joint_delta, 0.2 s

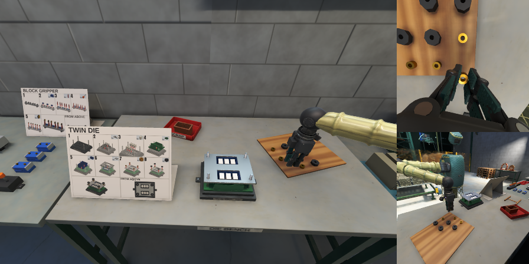R joints 110 70 61 111 -87 -78 -49, 663 -435 77, 0 0 -100, -100 5 0, 17. Torso joints 640. Base. Camera 137 -3 661, 79 -1 -62, -1 -100 0

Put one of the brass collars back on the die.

R527479505534521480549494 B500500500
